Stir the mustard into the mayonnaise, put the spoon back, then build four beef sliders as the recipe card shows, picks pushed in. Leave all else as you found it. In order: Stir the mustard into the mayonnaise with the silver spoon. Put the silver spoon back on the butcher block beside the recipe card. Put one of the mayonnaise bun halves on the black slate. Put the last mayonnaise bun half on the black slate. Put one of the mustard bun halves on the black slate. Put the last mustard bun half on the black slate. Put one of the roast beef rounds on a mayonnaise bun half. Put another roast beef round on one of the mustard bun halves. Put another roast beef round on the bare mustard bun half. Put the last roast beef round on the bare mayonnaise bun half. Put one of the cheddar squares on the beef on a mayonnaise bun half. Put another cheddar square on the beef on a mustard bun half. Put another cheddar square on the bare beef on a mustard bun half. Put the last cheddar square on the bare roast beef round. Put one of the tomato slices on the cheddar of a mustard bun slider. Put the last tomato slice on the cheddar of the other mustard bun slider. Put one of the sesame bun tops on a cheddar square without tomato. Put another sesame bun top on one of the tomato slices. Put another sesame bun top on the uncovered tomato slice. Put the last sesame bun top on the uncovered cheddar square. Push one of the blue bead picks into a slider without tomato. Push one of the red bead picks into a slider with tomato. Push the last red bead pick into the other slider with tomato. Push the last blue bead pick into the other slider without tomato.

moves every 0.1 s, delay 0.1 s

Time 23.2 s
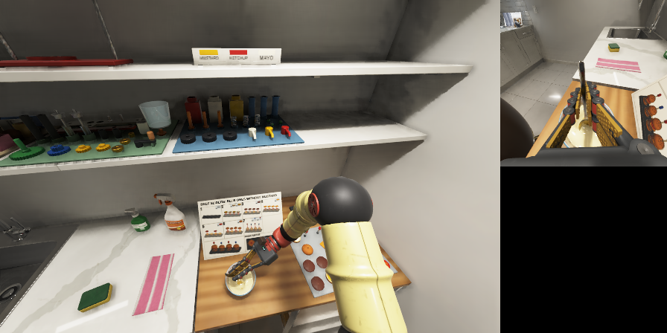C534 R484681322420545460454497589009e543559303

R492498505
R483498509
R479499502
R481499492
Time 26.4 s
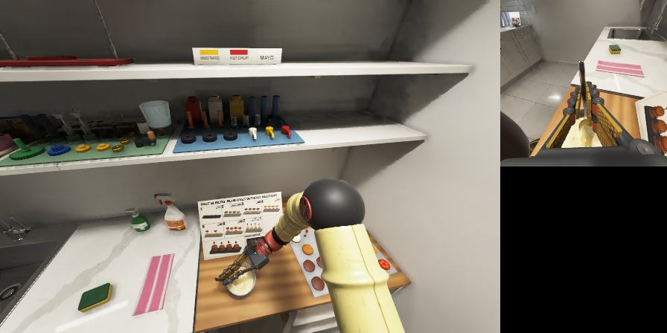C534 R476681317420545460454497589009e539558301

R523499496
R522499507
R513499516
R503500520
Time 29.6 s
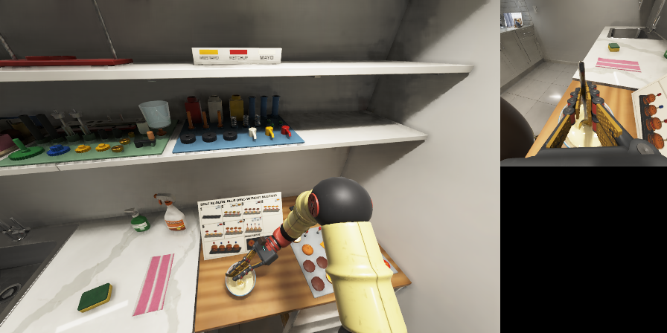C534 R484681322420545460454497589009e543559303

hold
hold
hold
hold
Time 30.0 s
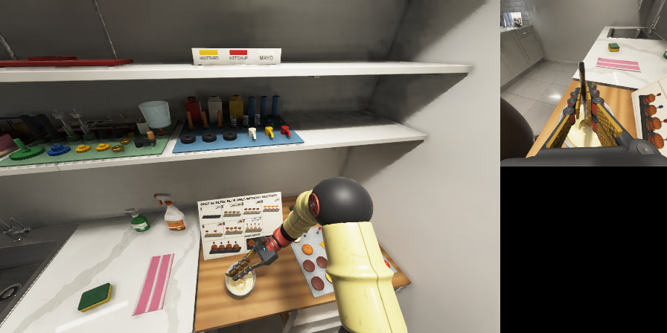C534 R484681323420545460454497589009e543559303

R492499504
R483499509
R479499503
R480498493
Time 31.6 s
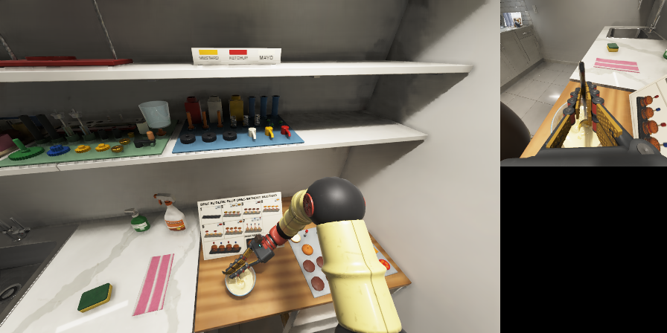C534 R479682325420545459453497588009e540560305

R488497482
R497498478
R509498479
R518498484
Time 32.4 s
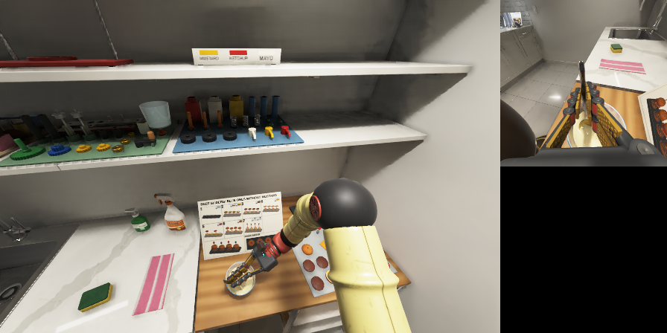C534 R484681319420544460454497589009e543558302

R492499519
R484498512
R480497502
R481498492
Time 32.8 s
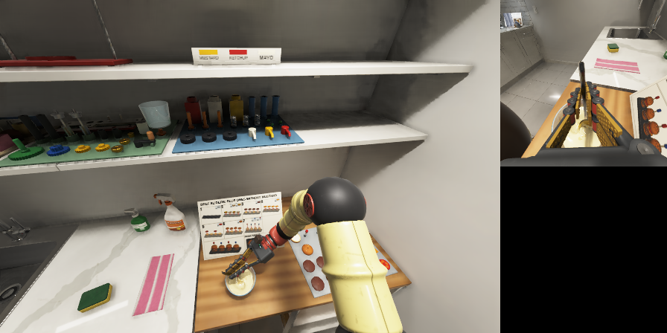C534 R478681324420545459453497588009e540560304

R489498482
R499498478
R510498479
R517498485
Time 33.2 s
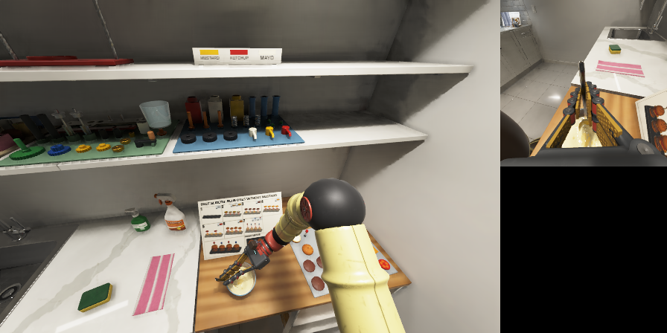C534 R477681317420545460454497589009e539558300

R521498497
R521499507
R513500517
R504500521
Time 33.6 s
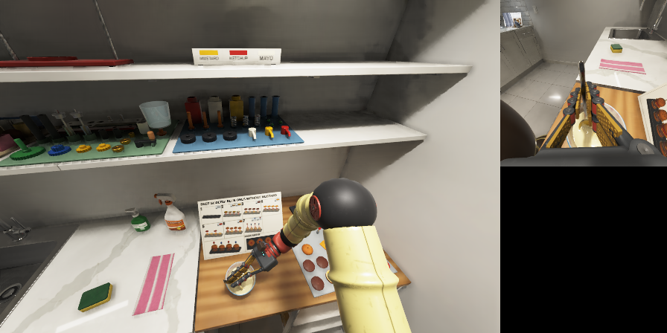C534 R484681319420544460454497589009e543559302

R492499519
R484498513
R480497502
R481497492
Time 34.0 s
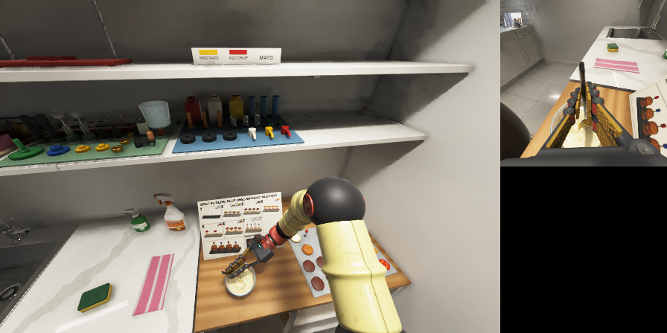C534 R478681325420545459453497588009e539560304

R488498482
R498499478
R510498479
R518498485
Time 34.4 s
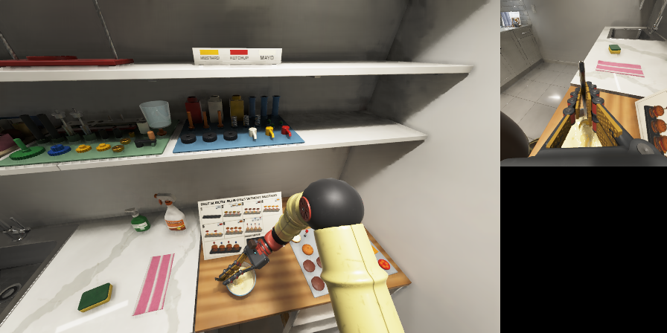C534 R476681317420545460454497589009e539558301

R522498496
R521498506
R513498516
R504499520
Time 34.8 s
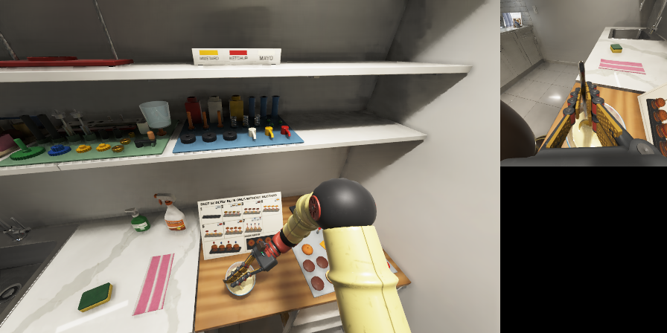C534 R484681319420544460454497589009e542559302

R492499519
R484498512
R480497501
R481498492
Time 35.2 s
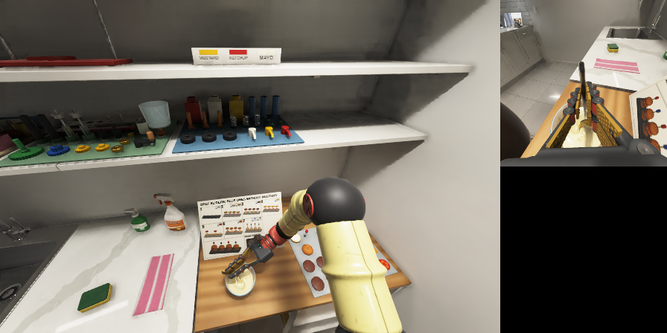C534 R478681324420545459454498589009e539560304

R489499482
R498499478
R510498480
R518498486
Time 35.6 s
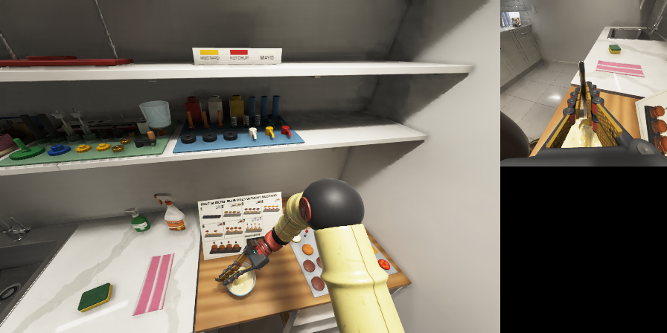C534 R476681317420545460454497589009e539558301

R523498496
R522498506
R514498516
R505499519
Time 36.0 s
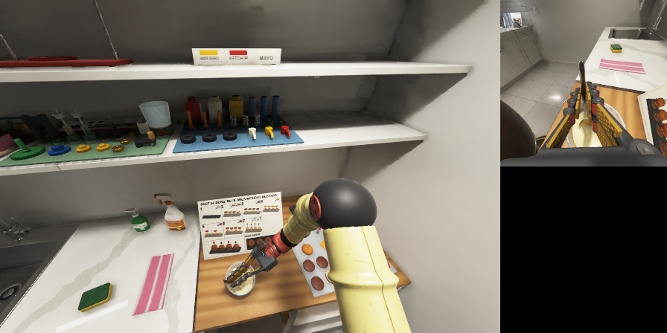C534 R484681319420544460454497589009e543559302

R501499513
hold
hold
hold
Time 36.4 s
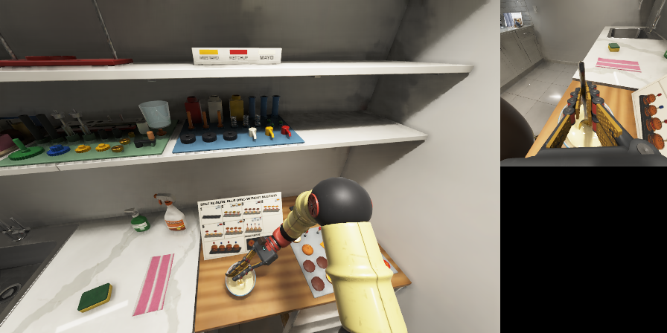C534 R484681322420545460454497589009e543559303

hold
hold
hold
R496498500
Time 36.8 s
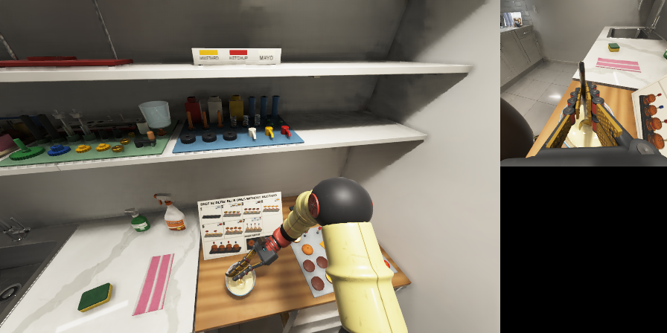C534 R484681322420545460454497589009e543559303

R490498499
R484498492
R481498485
R485498483
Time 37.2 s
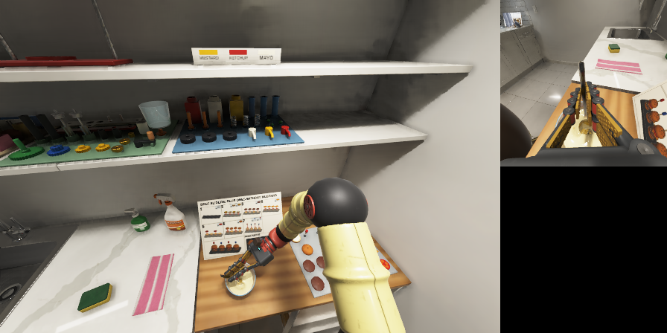C534 R478681320420545460454497589009e539559302

R493498485
R505498492
R514498501
R518498512
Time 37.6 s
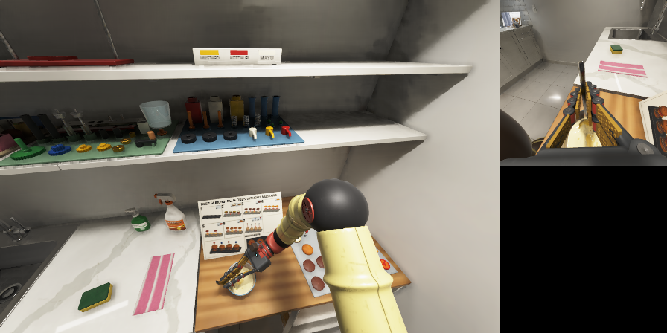C534 R478681317420545460454497589009e540558301

R517498519
R510499520
R502499515
R494499503
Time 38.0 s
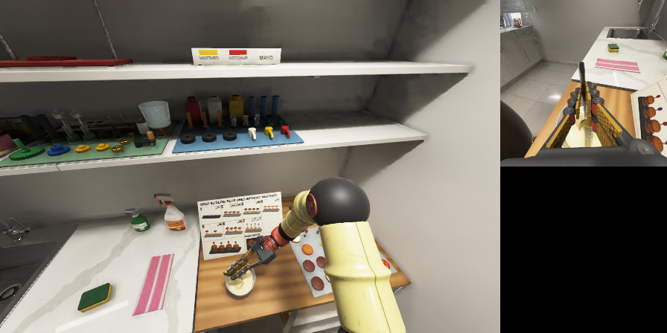C534 R482681324420544460454497589009e541560304

R490498493
R490498482
R493497477
R499498477
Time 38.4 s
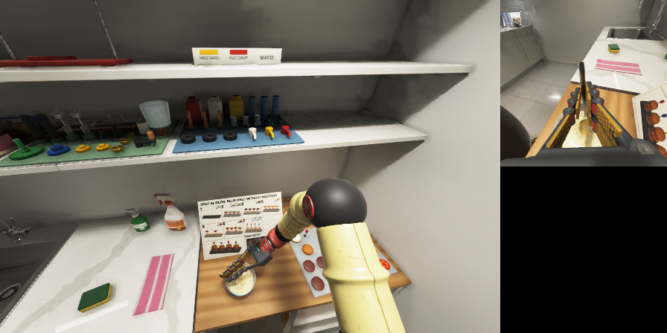C534 R478681319420545460454497589009e539558301

R504499483
R508499496
R510498508
R507498518
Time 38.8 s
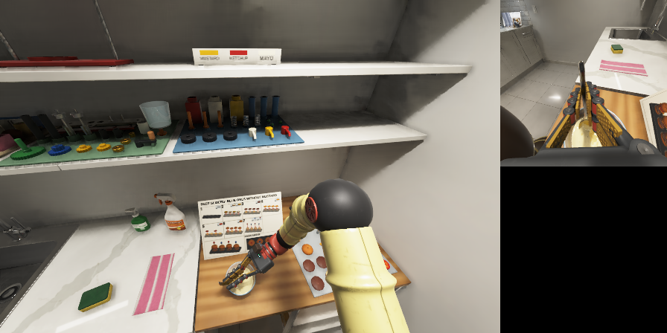C534 R480681317420545460454497589009e541558301

R502499523
R496499521
R493499513
R493498500
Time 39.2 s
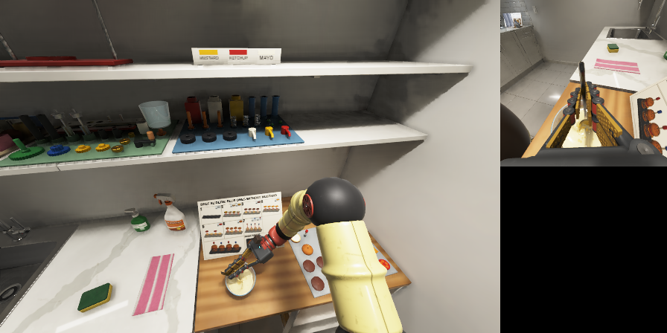C534 R479681325420545459454498589009e540560304

R496497487
R502497478
R508497475
R512499480
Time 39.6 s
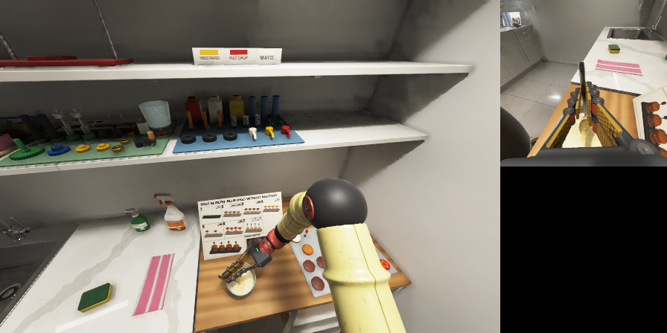C534 R479681318420545460454497589009e540558301

R513500489
R508500501
R502499511
R494499518
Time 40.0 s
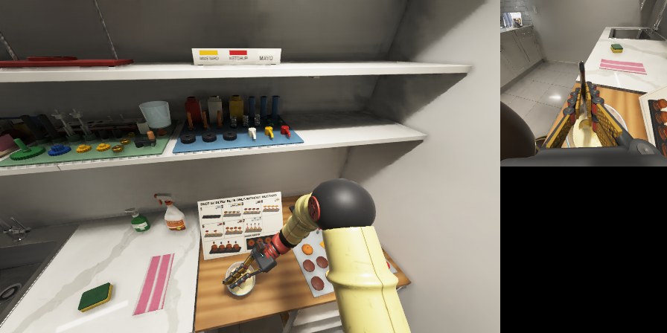C534 R482681318420544460454497589009e541558302

R488499520
R485498515
R486497506
R493497495
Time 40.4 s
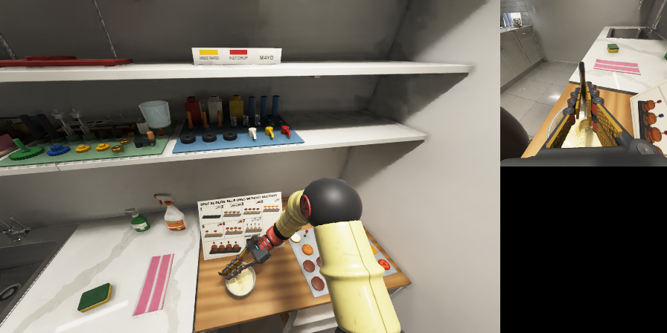C534 R476681324420545459453498588009e538560304

R503498486
R514498482
R522498484
R523499490
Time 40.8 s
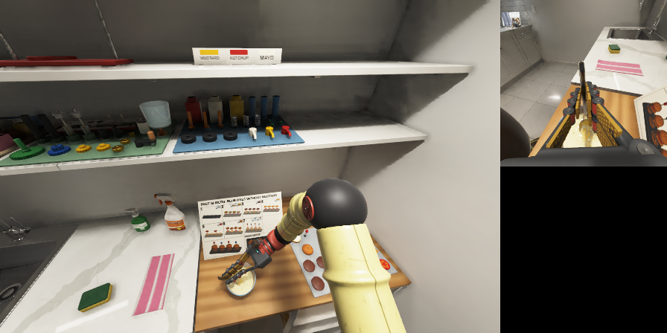C534 R480681319420545461455497589009e541558301

R518499497
R507499504
R495498509
R483498509
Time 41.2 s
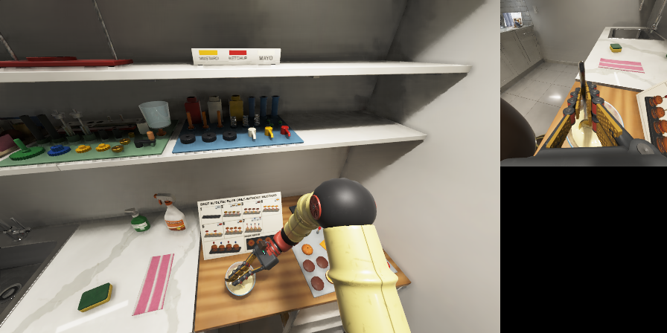C534 R483681320420545460454497589009e542559302

R477498507
R479498502
R486498496
R498498492
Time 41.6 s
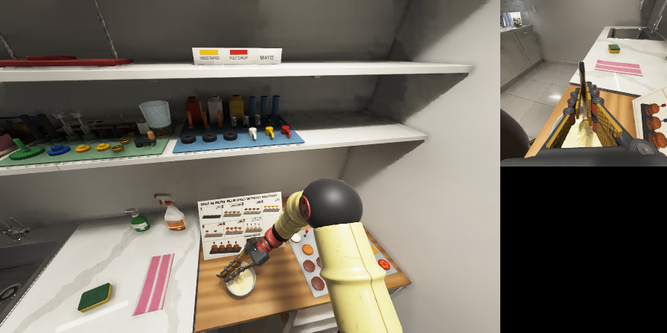C534 R475681321420545460454497589009e538559302

R510498491
R521498494
R526498498
R523499503
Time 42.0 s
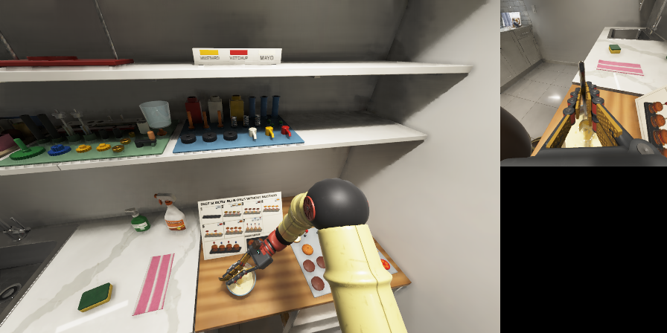C534 R481681319420544461455497589009e542559302

R515499506
R501499507
R490499504
R481498498
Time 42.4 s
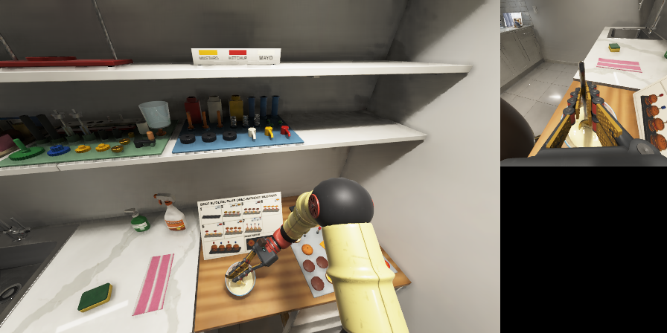C534 R482681322420545460454497589009e542559303

R477498492
R481497488
R489497487
R497497491
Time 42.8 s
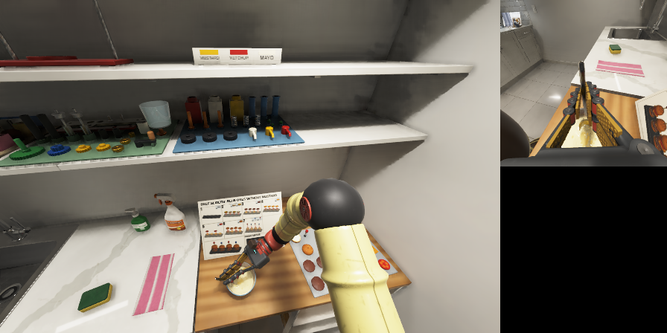C534 R475681318420545460454497589009e538558301

hold
hold
hold
hold
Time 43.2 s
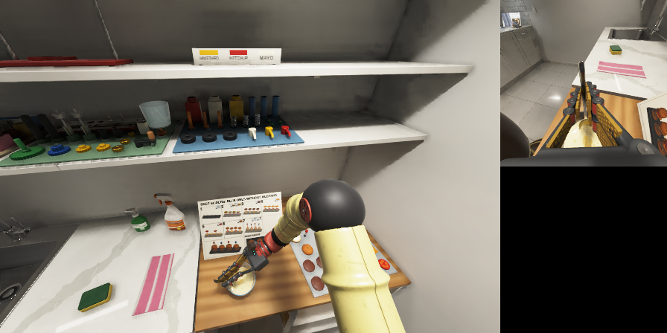C534 R474681317420545460454497589009e537558301

hold
R503499497
R512499490
R523500486
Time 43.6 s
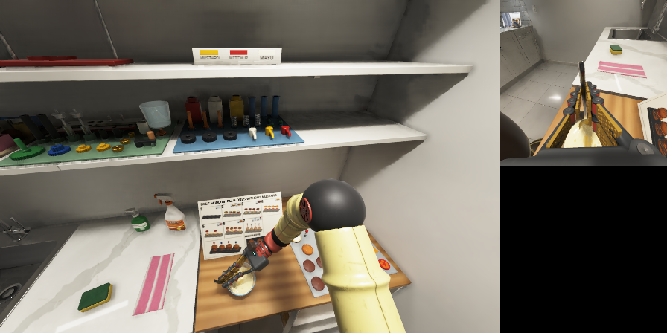C534 R476681316420545460454497589009e539558300

R529499497
R529498513
R516498528
R499499533
